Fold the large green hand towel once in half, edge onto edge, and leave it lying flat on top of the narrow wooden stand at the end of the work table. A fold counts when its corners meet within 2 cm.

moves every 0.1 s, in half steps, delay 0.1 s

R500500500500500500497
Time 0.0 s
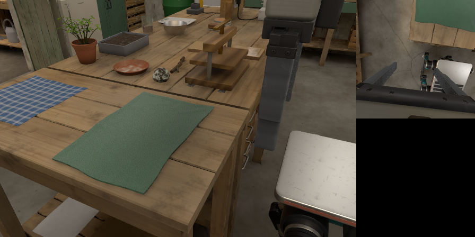C532 R533553332500600500544500590128e600441371

R494500502500498500500
R483500504500494500490
R461500510500488500500
R436500516500478500486
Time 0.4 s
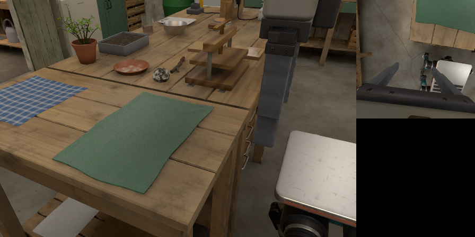C532 R532553332500600500543500590115e600441371

R409504523500470500500
R388506528500462500486
R375516532500458500500
R371524532500454500486
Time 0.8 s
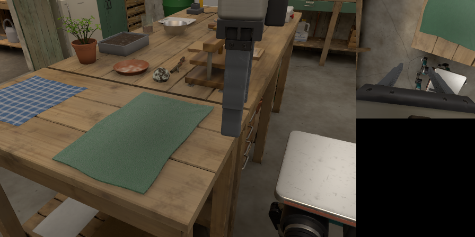C532 R517554336500600500527500596087e591446371

R372538534500454500500
R372546534498454501487
R374554533500454503500
R374556533500454503490
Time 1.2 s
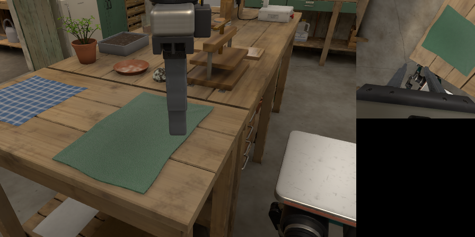C532 R496560341501600500501500600060e575459372

R382554530500456503500
R392550527500462503496
R413540522500470503500
R439530514500478503500
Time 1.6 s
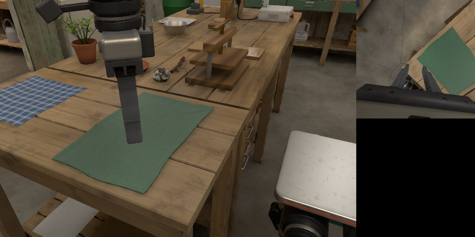C532 R477568346501600500477500597046e561479373

R464518508500486500500
R482508505
hold
hold
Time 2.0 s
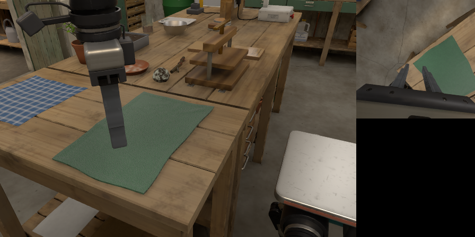C532 R471571348501600500469500595046e555493373

hold
R500504500
R506522501
R514548502
R525584507
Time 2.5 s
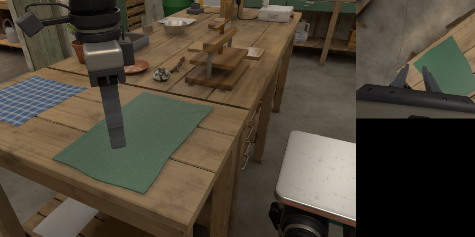C532 R471572348501600500469500595046e555493373

R533612509
R537628511
R536632509
R529616506
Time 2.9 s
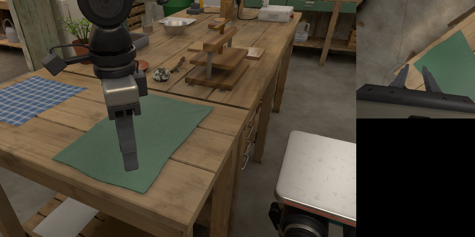C532 R476588349501600500469500595046e556491374

R520594503
R508566501
R503548500
R500528500
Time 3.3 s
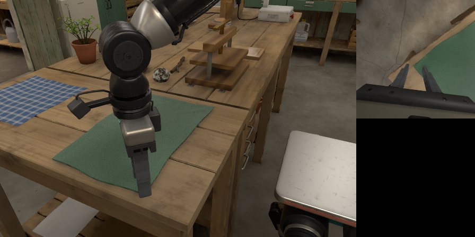C532 R480605350501600500469500595046e554495374

hold
hold
hold
hold
